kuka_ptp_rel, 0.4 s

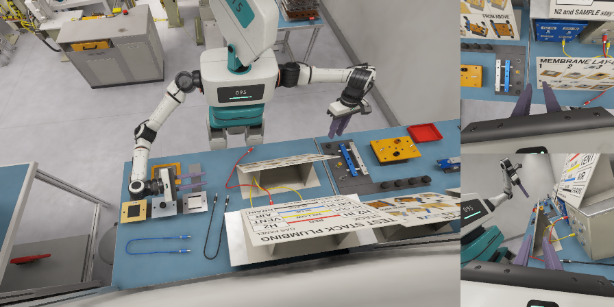R joints 47 47 -30 73 133 -97 -46, 469 -194 228, -19 95 -24, 86 4 -51, 28. L joints 107 79 -67 119 103 -116 57, 355 381 309, 20 5 -98, 24 -97 0, 28. Torso joints 362. Base. Camera 795 -100 1060, -46 3 -89, 9 100 -1

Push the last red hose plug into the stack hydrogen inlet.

R: PTP_REL {A1 0.40, A2 -0.96, A3 -0.12, A4 -2.07, A5 0.23, A6 -1.55, A7 -1.47}
